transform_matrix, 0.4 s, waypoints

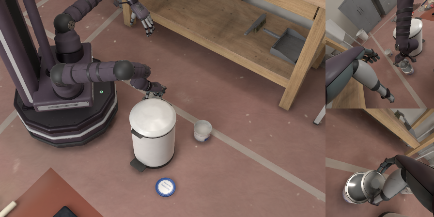R 532 -71 175, 1 0 -100, 91 42 1, 84, tips 14 -8 140, 24 90 141, 6 92 140, -9 36 57, -23 35 52. L 480 102 572, 0 0 -100, -64 76 0, 114, tips 15 25 137, 21 -109 141, 4 -109 140, -13 -110 136, -28 -111 118. Camera 401 -1476 1931, 8 59 -80, 99 -13 0
right matrix: -0.424 0.906 0.007 0.532 0.906 0.424 0.002 -0.071 -0.001 0.007 -1.000 0.175; gripper: 0.084; thumb: 0.014 -0.008 0.140; index: 0.024 0.090 0.141; middle: 0.006 0.092 0.140; ring: -0.009 0.036 0.057; little: -0.023 0.035 0.052
left matrix: -0.765 -0.644 0.001 0.480 -0.644 0.765 0.001 0.102 -0.001 0.000 -1.000 0.572; gripper: 0.114; thumb: 0.015 0.025 0.137; index: 0.021 -0.109 0.141; middle: 0.004 -0.109 0.140; ring: -0.013 -0.110 0.136; little: -0.028 -0.111 0.118

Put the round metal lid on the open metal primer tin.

right matrix: -0.424 0.905 0.019 0.518 0.905 0.424 -0.001 -0.060 -0.009 0.017 -1.000 0.163; gripper: 0.069; thumb: 0.015 0.006 0.141; index: 0.023 0.083 0.141; middle: 0.006 0.085 0.140
left matrix: -0.766 -0.643 0.001 0.480 -0.643 0.766 0.002 0.102 -0.002 0.001 -1.000 0.573; thumb: 0.015 0.024 0.137; middle: 0.004 -0.110 0.140
